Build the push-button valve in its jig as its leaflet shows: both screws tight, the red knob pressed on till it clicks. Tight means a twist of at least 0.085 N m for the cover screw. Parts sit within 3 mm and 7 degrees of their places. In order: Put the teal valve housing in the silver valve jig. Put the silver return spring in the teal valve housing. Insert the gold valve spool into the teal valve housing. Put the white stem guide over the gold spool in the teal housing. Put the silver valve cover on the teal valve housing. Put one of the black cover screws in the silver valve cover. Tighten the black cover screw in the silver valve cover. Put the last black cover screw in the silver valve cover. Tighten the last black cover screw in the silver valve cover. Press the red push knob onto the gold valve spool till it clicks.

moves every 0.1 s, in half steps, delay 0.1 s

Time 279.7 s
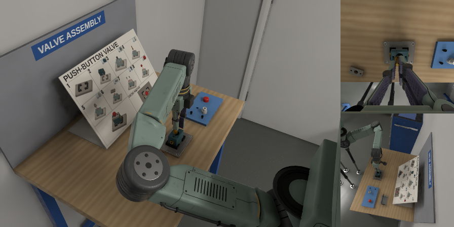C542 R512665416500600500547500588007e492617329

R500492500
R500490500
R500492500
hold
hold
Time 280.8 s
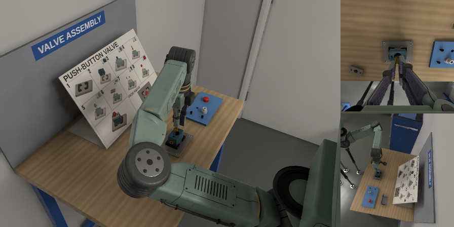C542 R513663418500600500547500588007e492616330

R499510502
R500512500
R500512500
R500512500
R500510500
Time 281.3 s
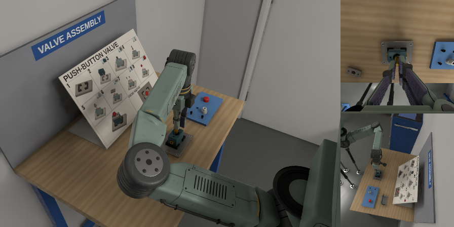C542 R513666418500600500547500588007e492617331

R500512500
R500512500
R500512500
R500510500
R500510500
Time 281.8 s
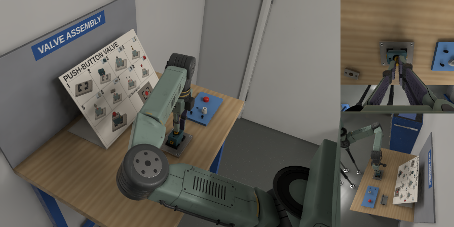C542 R513669418500600500547500588007e492618331

R500508500
R500506500
R500506500
R500508500
R500508500
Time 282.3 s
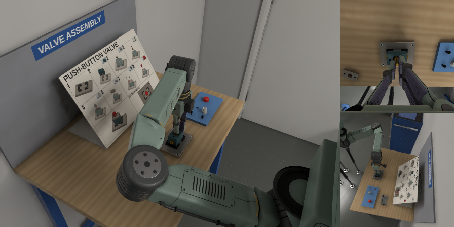C542 R513671418500600500547500588007e491619331

R500506500
R500508500
R500508500
R500500500
hold
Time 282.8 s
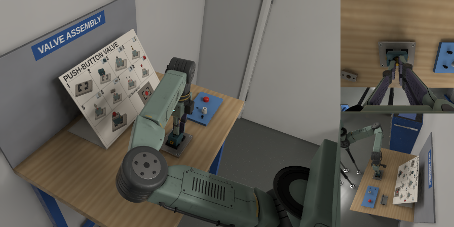C542 R513673418500600500547500588007e491620331

hold
hold
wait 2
R500500500500500500515
R500500500500500500511
hold
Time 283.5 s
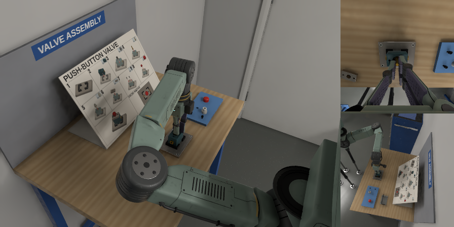C542 R513673418500600500547500588008e491620331

hold
hold
hold
R500478500
R503456505500502500512
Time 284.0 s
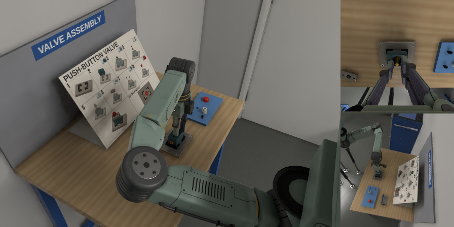C542 R513672418500600500547500588018e491620331

R521450529500516500500
R540460557500532500500
R554476580500542500500
R562490589500544500500
R563502591500544500500
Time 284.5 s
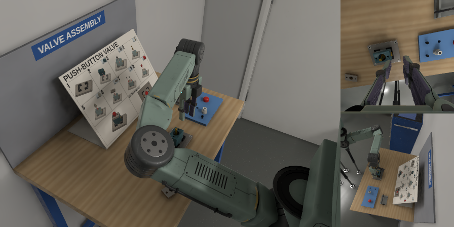C542 R521662431500600500566500575030e494616343

R563510591500544500500
R563520591502546501500
R560530586502546501500
R549542575502542501500
R539550559502536501500
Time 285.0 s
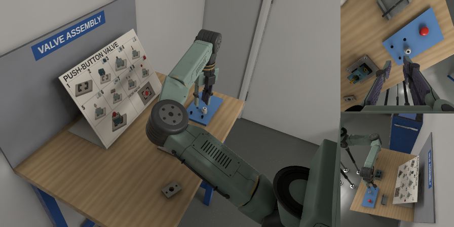C542 R537667454500600499590500543030e503619369

R523552536502526501500
R509540513502514499500
R501524502502506499500
R500508500
hold
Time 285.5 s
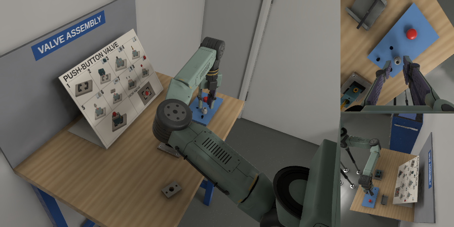C542 R541677460500600500596500528030e507625377

hold
R498508499
R498518499
R498522499
R500520500
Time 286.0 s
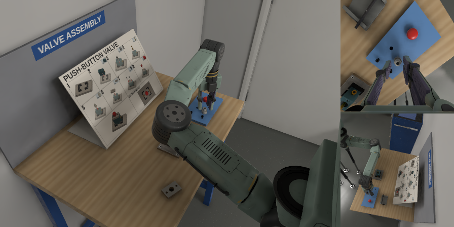C542 R541679460500600500596500528030e506626377

R500512500
hold
R500500500
R500500500500500500470
hold
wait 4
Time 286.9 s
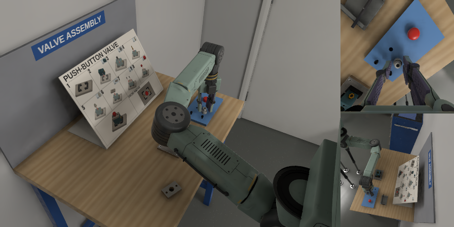C542 R541681460500600500596500528027e506627377

hold
hold
hold
hold
hold
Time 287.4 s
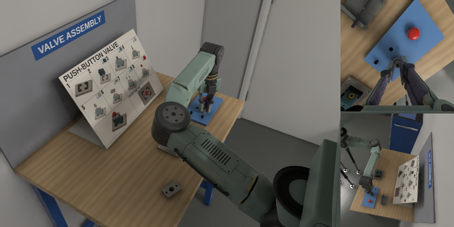C542 R541681460500600500596500528014e506627377

hold
hold
hold
R500476500500504500500
R497450495500510500500
R487426482499520502500e498474485
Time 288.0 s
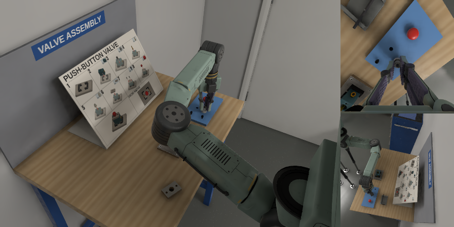C542 R541678460500600500597500526013e506627377

R473422463499530502500
R458430444500538500500
R446442426498540499500
R437460415498540499500
R437474415498540499500
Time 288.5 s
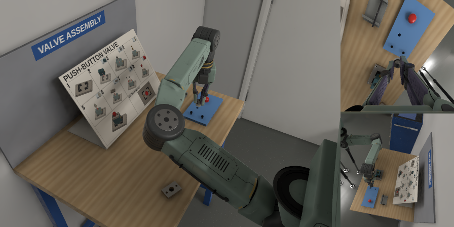C542 R531660446500600501600500496013e501620366

R435486415498540499500
R434494412498540499500e470492402
R438506413498538499500e475496401
R446516426498534499500
R463526450498526499500
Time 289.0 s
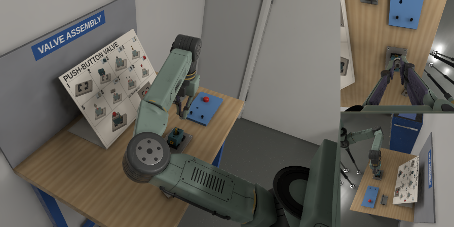C542 R515658424500600501593500462013e493620342

R479532473498516501500e493508467
R493522490499506502500e501492484
hold
hold
hold
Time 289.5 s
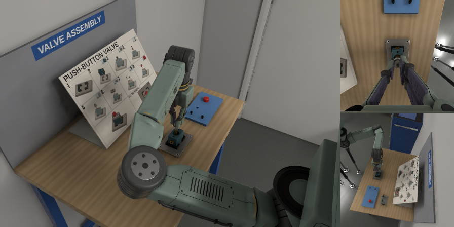C542 R512663419499600500588501453013e491621333

hold
R500502500
R500504500
R500506500
R500506500
R500508500
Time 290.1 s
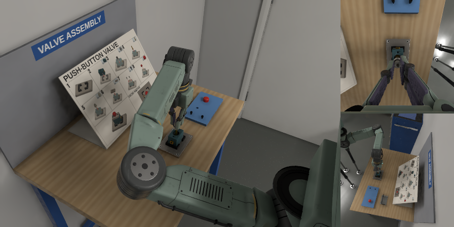C542 R511664419500600500588500453013e491622333

R500508500
R500510500
R500510500
R500512500
R500512500501500498500
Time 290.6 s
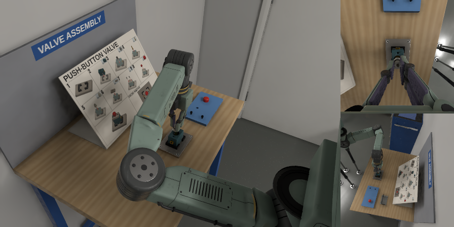C542 R511667419500600500588500453013e490623333

R500512500
R500512500
R500512500
R500512500
R500510500
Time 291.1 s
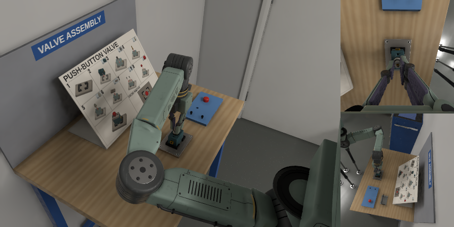C542 R511670419500600500588500453013e490625332

R500508500
R500506500
R500506500
R500508500
R499510502
